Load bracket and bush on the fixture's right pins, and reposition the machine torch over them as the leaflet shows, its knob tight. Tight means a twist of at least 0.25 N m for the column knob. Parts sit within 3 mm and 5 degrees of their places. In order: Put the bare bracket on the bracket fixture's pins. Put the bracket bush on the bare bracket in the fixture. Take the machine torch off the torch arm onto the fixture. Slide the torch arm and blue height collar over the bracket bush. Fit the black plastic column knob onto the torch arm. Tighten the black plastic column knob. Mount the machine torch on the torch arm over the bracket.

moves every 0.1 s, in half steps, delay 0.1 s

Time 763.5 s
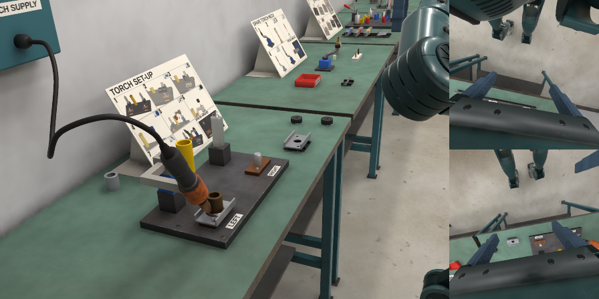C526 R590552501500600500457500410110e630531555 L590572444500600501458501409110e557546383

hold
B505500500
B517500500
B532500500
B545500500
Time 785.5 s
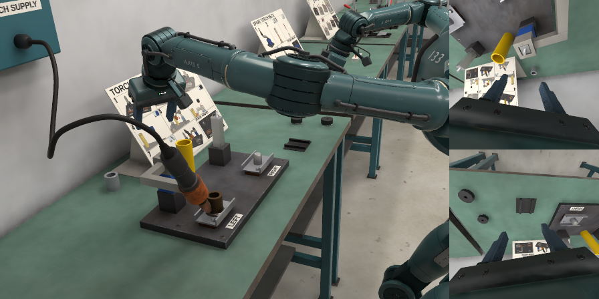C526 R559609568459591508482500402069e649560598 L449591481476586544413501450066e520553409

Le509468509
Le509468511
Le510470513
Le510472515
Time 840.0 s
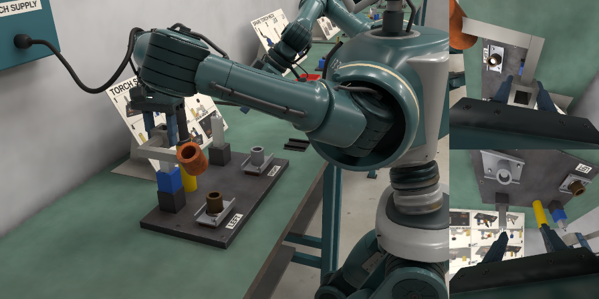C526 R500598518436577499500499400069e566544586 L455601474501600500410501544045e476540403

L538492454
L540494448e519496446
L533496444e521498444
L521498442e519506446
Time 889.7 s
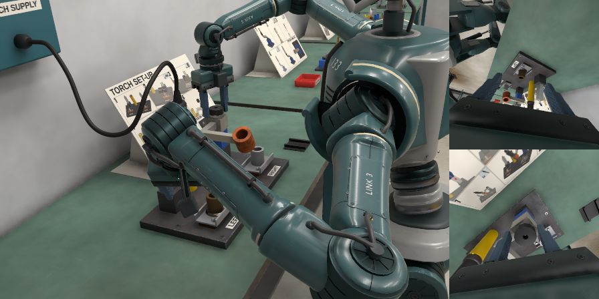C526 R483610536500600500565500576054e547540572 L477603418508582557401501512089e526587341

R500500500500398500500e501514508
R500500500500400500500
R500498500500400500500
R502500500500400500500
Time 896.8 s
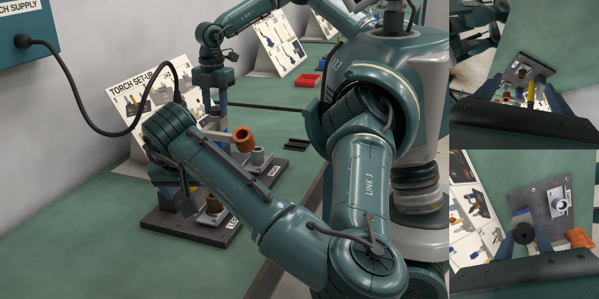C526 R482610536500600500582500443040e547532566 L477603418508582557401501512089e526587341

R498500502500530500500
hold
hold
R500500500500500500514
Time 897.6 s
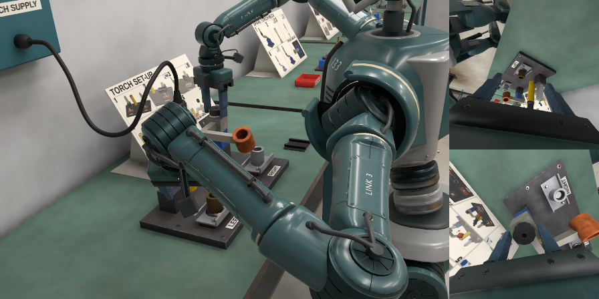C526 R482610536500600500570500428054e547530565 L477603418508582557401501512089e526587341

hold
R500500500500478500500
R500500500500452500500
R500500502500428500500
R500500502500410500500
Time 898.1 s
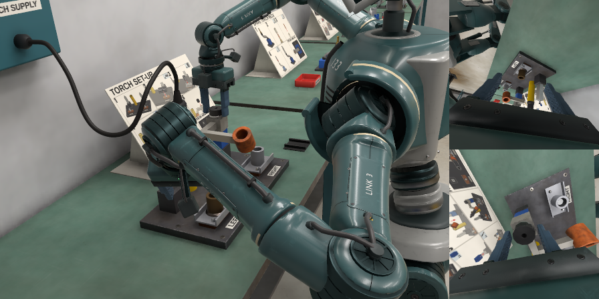C526 R482610536500600500589500454054e547532567 L477603418508582557401501512089e526587341

R500500500500402500500
R500502500500398500500
R500500500500398500500e501516512
R500500500500400500500
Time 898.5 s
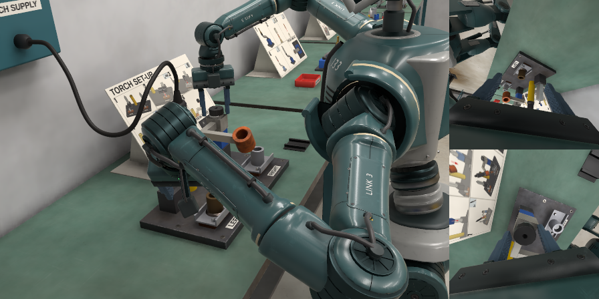C526 R483610536500600500596500528054e547537570 L477603418508582557401501512089e526587341

R500500498500398500500
R500500500500398500500
R500500500500400500500
R500500500500400500500
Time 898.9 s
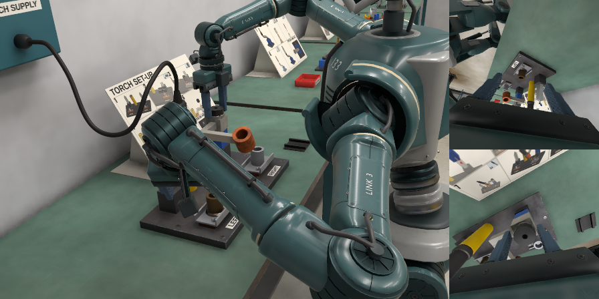C526 R483610537500600500557500582054e547540572 L477603418508582557401501512089e526587341

R500500500500400500500e501512506
R500500500500400500500
R500500500500398500500
R500500502500398500500
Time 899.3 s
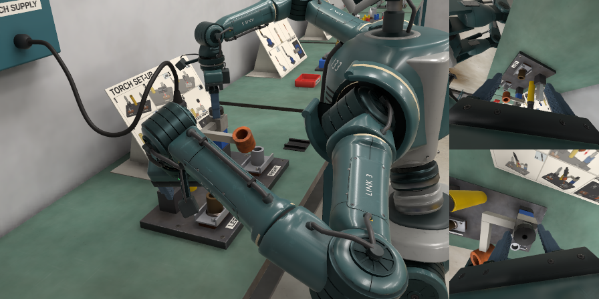C526 R483610537500600500475500597054e547545574 L477603418508582557401501512089e526587341

R500500500500400500500
R500500500500400500500e500508504
R500500500500398500500
R500500500500398500500
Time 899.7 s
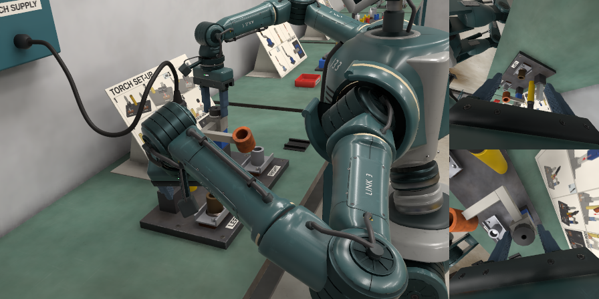C526 R483610538500600500420500560054e546547575 L477603418508582557401501512089e526587341

R500502500500400500500
R500500500500400500500
R500500500500398500500
R500500498500400500500e500506502
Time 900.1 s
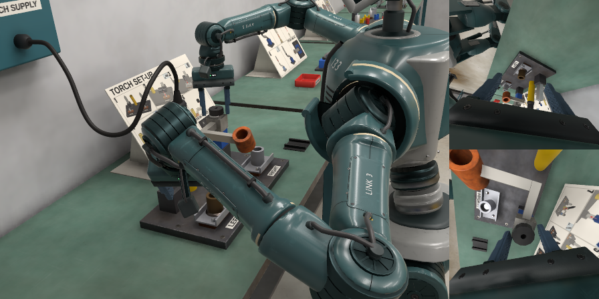C526 R482610537500600500402500478054e546552577 L477603418508582557401501512089e526587341

R500502500500400498500
R498500500500400500500
R498500500500400500500
R500500500500398500500
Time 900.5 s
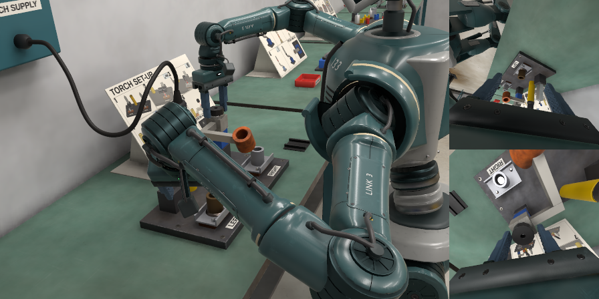C526 R481610537500600500437500422054e546553577 L477603418508582557401501512089e526587341

R500500500502400500500e498504500
R500500500502402500500
R500500500500420500500
R500500500500442500500
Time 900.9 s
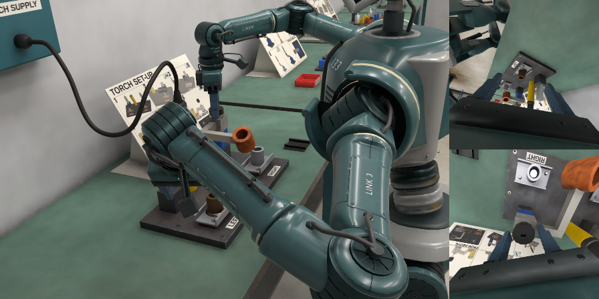C526 R482610536500600501511501401054e545556578 L477603418508582557401501512089e526587341

R500500500500470500500
R500500500500490500500
hold
hold
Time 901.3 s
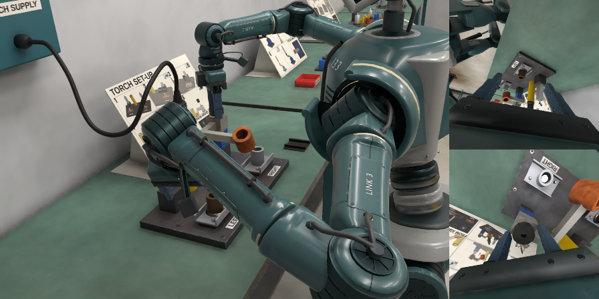C526 R482610536500600501525501403054e545556578 L477603418508582557401501512089e526587341

R500500500500502500495
hold
R500500500500500500495
hold
R500500500500500500495
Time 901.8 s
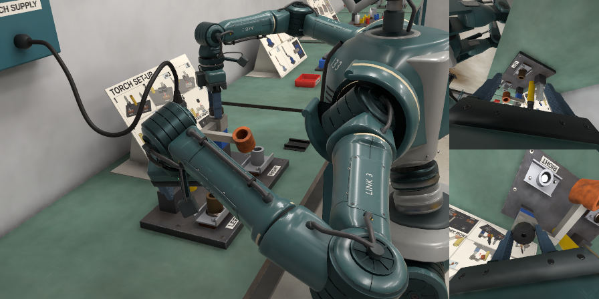C526 R482610536500600501525501403045e545556578 L477603418508582557401501512089e526587341

hold
R500500500500500500495
hold
hold
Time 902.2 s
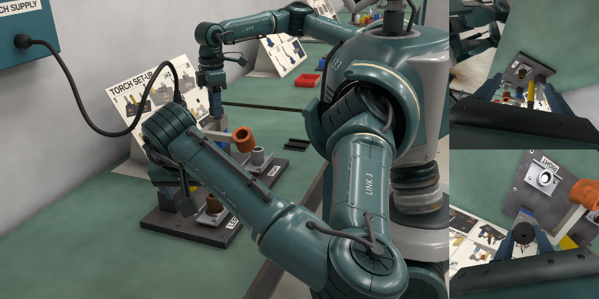C526 R482610536500600501525501403040e545556578 L477603418508582557401501512089e526587341

hold
R500500500500516500500
R500500500500534500500
R500500500500554500500
R500500500500568500500e502488498
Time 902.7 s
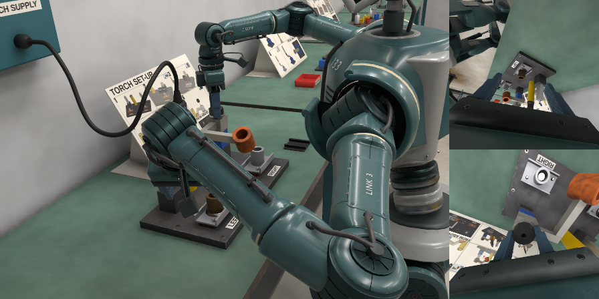C526 R481610536500600501513501401040e545556578 L477603418508582557401501512089e526587341

R500500500500574500500
R500500500500576500500
R500500498500578500500
R500500498500576500500
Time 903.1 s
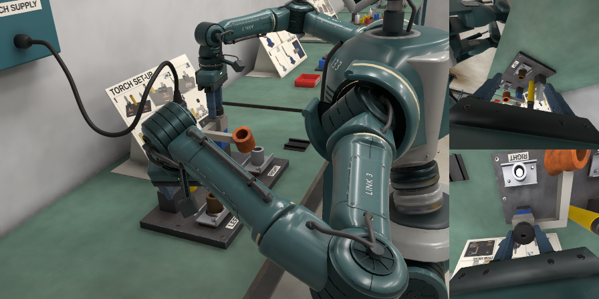C526 R481610537500600501453501412040e546554577 L477603418508582557401501512089e526587341

R500500498500574500500
R500500496500572500500e500488496
R500500496500560500500
R498500496500542500500
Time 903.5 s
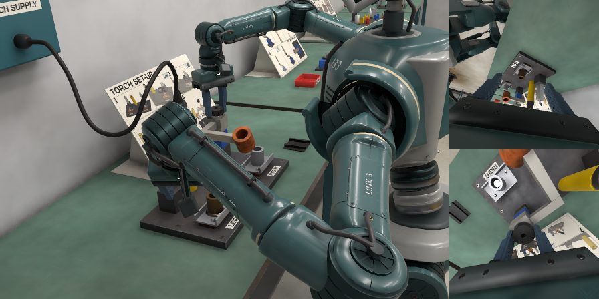C526 R482610538500600501414501450040e546552577 L477603418508582557401501512089e526587341

R498500496500524500500
hold
hold
R498500496500514500500
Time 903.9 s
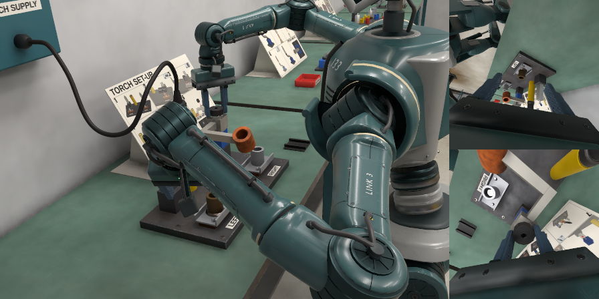C526 R482610538500600501407501463040e546552577 L477603418508582557401501512089e526587341

R498500496500534500500
R498500496500552500500
R497500496500566500500
R497500496500574502500e500488496
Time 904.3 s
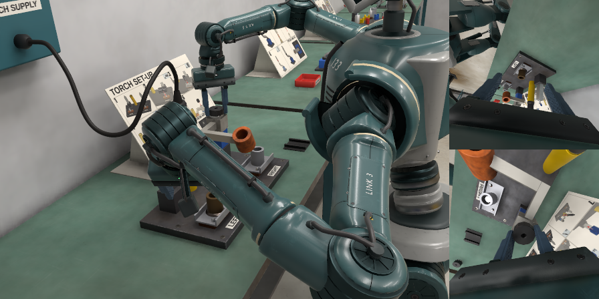C526 R482610538501600501400501493040e546551577 L477603418508582557401501512089e526587341

R497500496500576502500
R495500495500576502500
R495500495500574502500
R495500495500576502500e501486494
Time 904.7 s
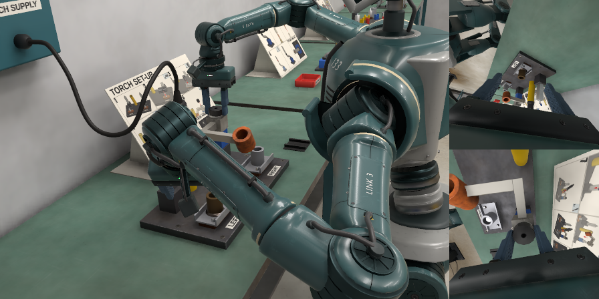C526 R483610538501600500409501542040e546549576 L477603419507582557401501512089e526587341

R494500497500574502500
R494500497500560502500
R494500497500542502500
R494500497500524502500
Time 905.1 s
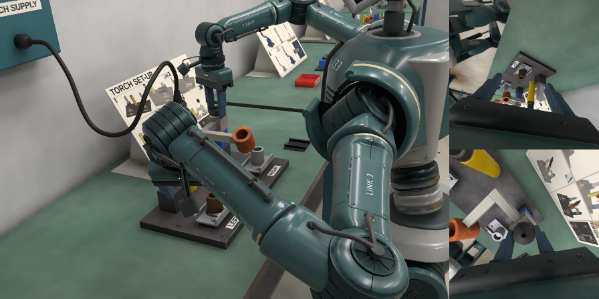C526 R484610538501600500442501582040e547547575 L477603418507582557401501512089e526587341

hold
hold
R494500497500514502500
R494500497500534502500
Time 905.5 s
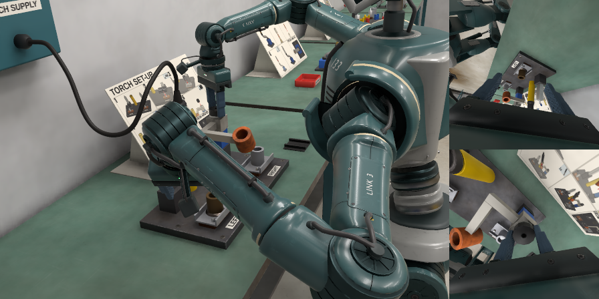C526 R484610538501600500451501587040e547547575 L477603418507582557401501512089e526587341

R494502497500552502500
R494502499500568502500e501484494
R494502499500574502500
R494502499502576502500
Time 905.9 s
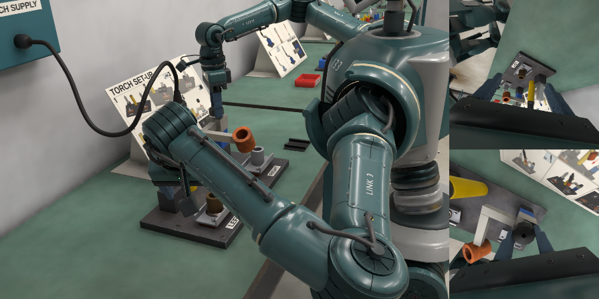C526 R484610537501600499487501599040e547545574 L477603418507582557401501512089e526587341

R494500499502576502500
R494500499502576502500
R494500501502576502500
R494500501502572502500
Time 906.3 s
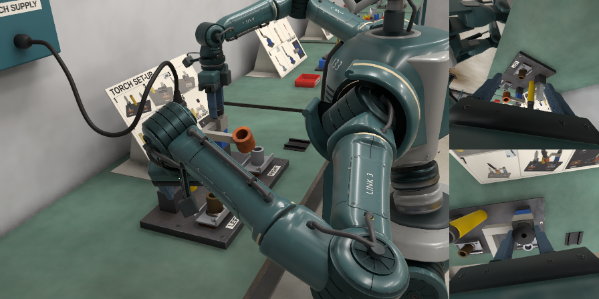C526 R484610537500600500543500590040e547542573 L477603418508582557401501512089e526587341

R494502501502560502500e501484490
R496502502500544502500
R496502502500522500500
hold
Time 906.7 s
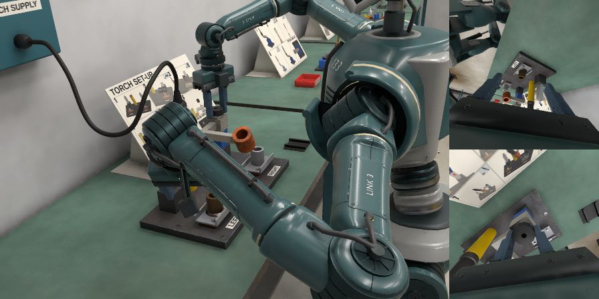C526 R484610536500600500579500561040e547539572 L477603418507582557401501512089e526587341

hold
hold
R496500503500516502500
R496500503500534502500
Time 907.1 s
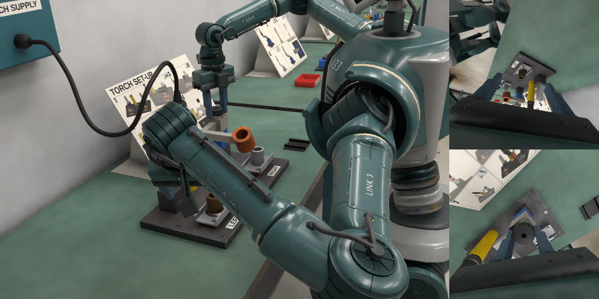C526 R484610536500600500583500556040e547539572 L477603418508582557401501512089e526587341

R496500503500554500500
R496500503502568500500
R496500503502574500500
R496502503502576500500
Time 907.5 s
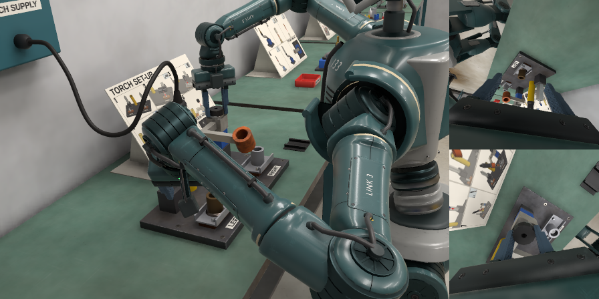C526 R483610536500600500599500512040e547537570 L477603418508582557401501512089e526587341

R496502503500576500500
R498502504500578500500e502478486
R498502504502576500500
R498502504502574500500
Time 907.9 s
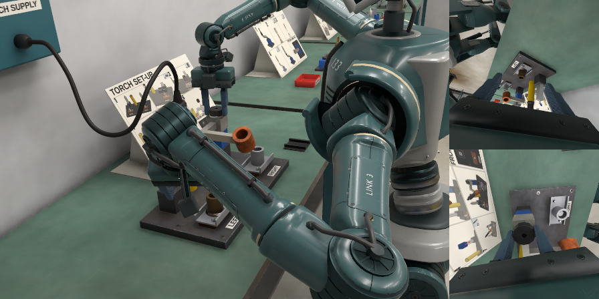C526 R483610536500600500593500463040e547534568 L477603418508582557401501512089e526587341

R500502504500560500500
R500500502500542500500
R500500502502524500500
hold
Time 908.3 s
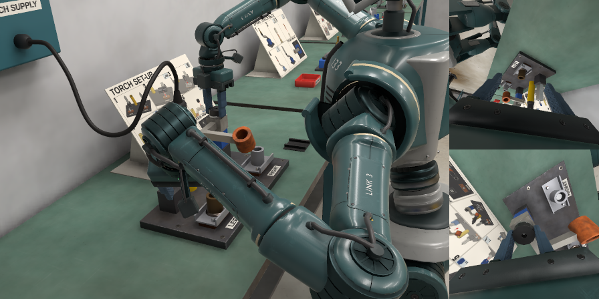C526 R482610536500600500570500429040e547531565 L477603418508582557401501512089e526587341

hold
R500500502500500500514
hold
hold
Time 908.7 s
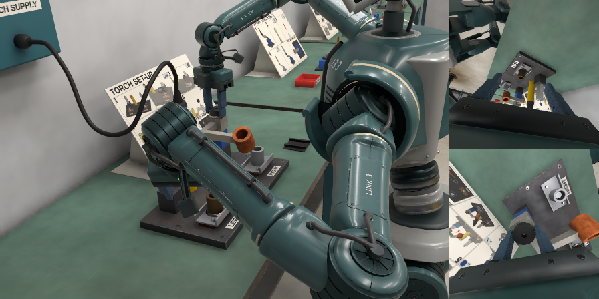C526 R482610536500600500570500428047e547531566 L477603418508582557401501512089e526587341

hold
hold
hold
R500500500500478500500
R500500500500452500500
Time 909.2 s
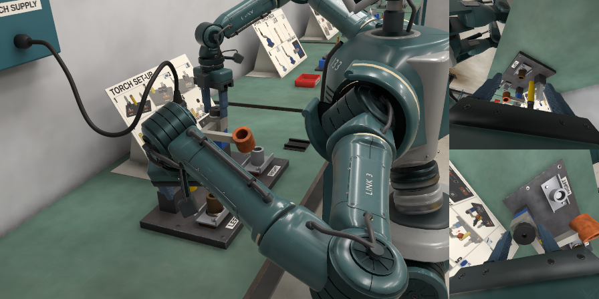C526 R482610536500600500571500430054e547531566 L477603418508582557401501512089e526587341

R500500500500428500500
R500500502500410500500
R500502500500402500500
R500500500500400500500
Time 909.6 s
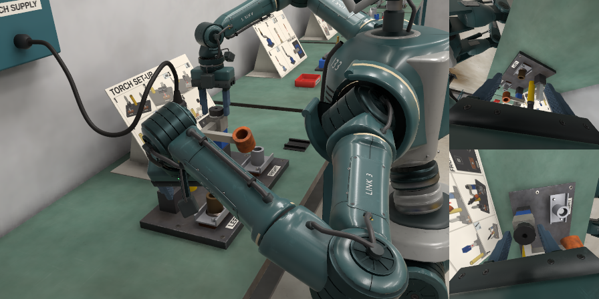C526 R482610536500600500596500472054e547534568 L477603418508582557401501512089e526587341

R500500500500398500500
R500500500500398500500e501514510
R500500500500398502500
R500500498500398500500
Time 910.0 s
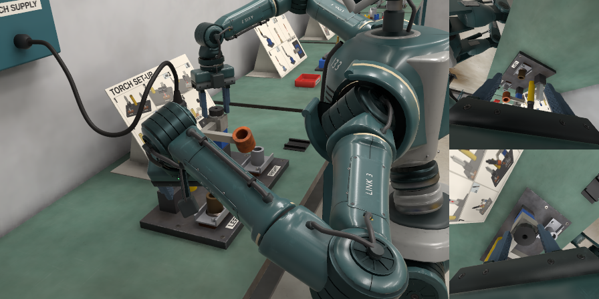C526 R483610536500600500589500546054e547539571 L477603418508582557401501512089e526587341

R500500500500398500500
R500500500500398500500
R500502500500398500500
R500502500500400500500e499514506
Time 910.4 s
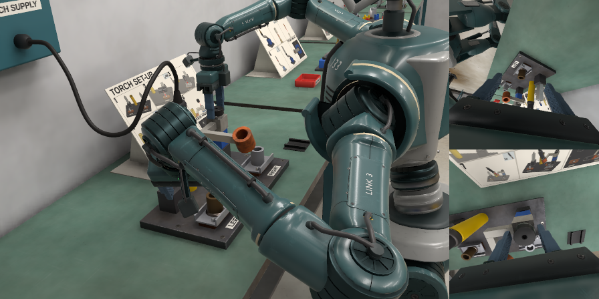C526 R483610537500600500522500597054e547544574 L477603418508582557401501512089e526587341

R500500500500400500500
R500500500500398500500
R500500500500398500500
R498500500500400500500e500510504
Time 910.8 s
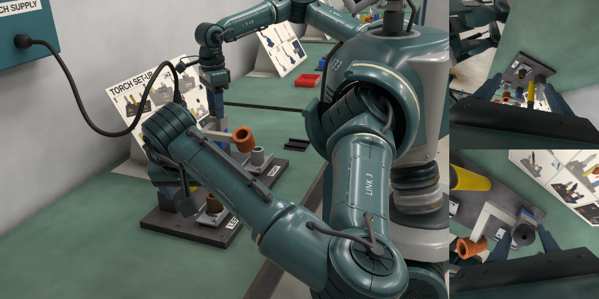C526 R483611537500600500448500586054e546548575 L477603418508582557401501512089e526587341

R500500500500400500500
R500500500500398500500
R500502500500400500500
R500502500500398500500
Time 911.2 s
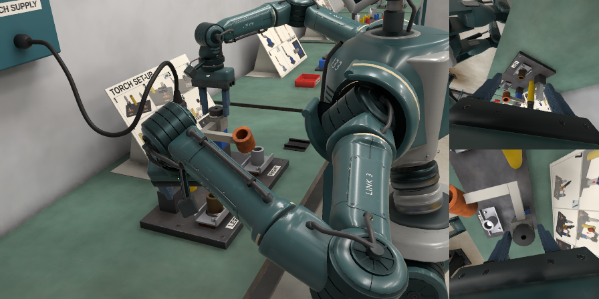C526 R482611538500600500406500535054e546549576 L477603418508582557401501512089e526587341

R500500498500398500500e500508502
R500500500500398500500
R500500500500398500500
R500500500500398500500
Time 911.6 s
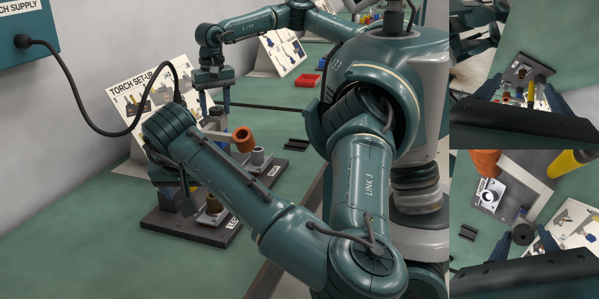C526 R482611537500600500408500461054e546552577 L477603418508582557401501512089e526587341

R500500500500398500500e500506502
R500500500502398500500
R500500500502400500500
R502500500500404500500
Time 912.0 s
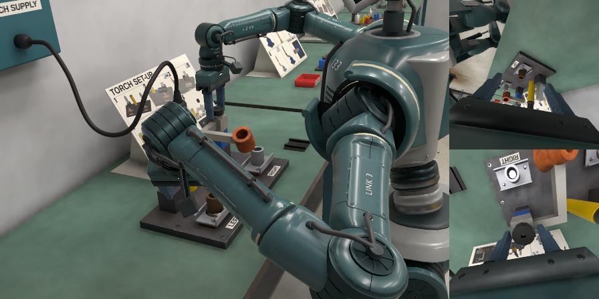C526 R482611537500600500462500407054e546554577 L477603418508582557401501512089e526587341

R500500500500420500500
R500500500500442500500
R500500500500470500500
hold
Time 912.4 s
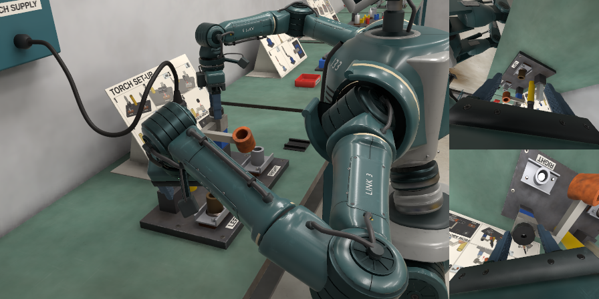C526 R482611536499600500521500402054e546557578 L477603418508582557401501512089e526587341

hold
R500500500500500498495
hold
hold
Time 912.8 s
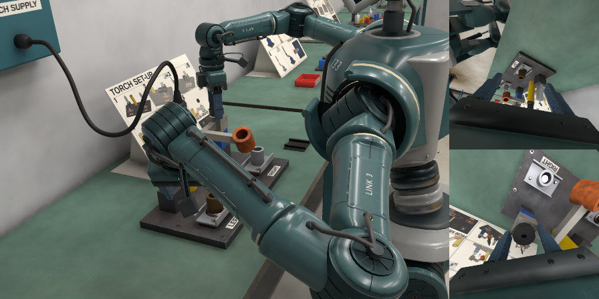C526 R482611536500600500525500403050e545557578 L477603418508582557401501512089e526587341

R500500500500500500495
hold
R500500500500500502495
hold
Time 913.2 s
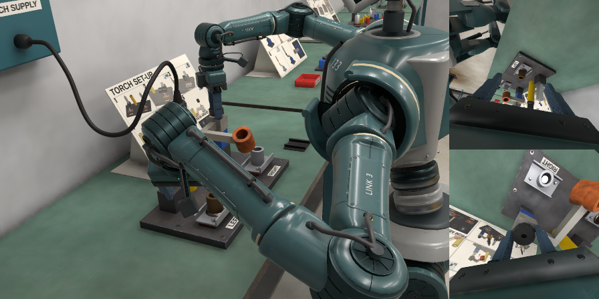C526 R482611536500600500525500403040e546557578 L477603418508582557401501512089e526587341

R500500500500500500495
hold
hold
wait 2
R500500500500516500500
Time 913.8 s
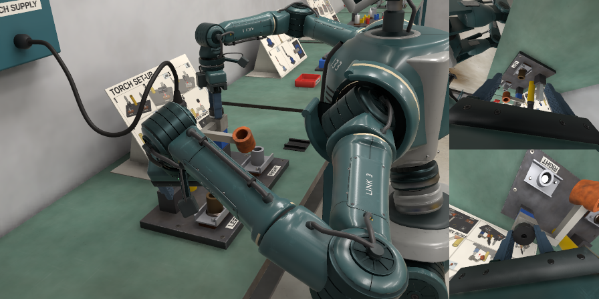C526 R482611536500600500525501403040e546557578 L477603418508582557401501512089e526587341

R500500500500536500500e500490498
R500500500500554500500
R500500500500568500500
R500500500500574500500
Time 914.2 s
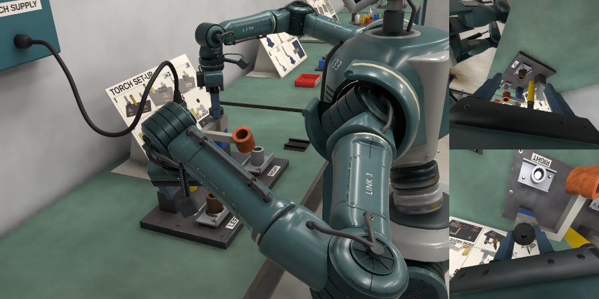C526 R482611537500600501494501400040e546555578 L477603418508582557401501512089e526587341

R500500498500576500500
R500500498500576500500
R500500498500574500500e500488496
R500500498500560500500
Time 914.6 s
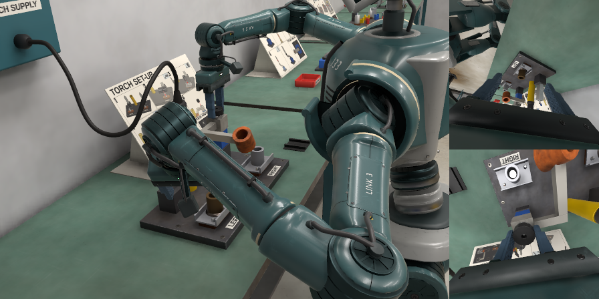C526 R482611537500600501447501415040e546555578 L477603418508582557401501512089e526587341

R500500498500542500500
R498500498500522500500
hold
hold
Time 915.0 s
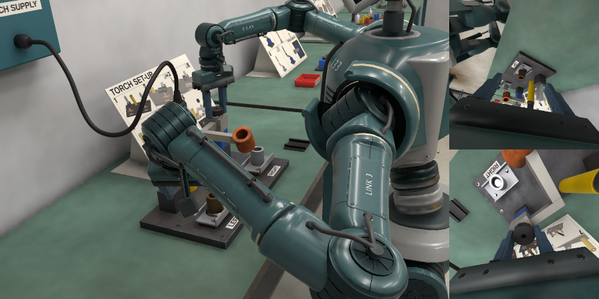C526 R482611538500600501422501438040e546553577 L477603418508582557401501512089e526587341

R498500498500516500500
R498500498500534500500
R498500498500552500500
R498500498500566500500
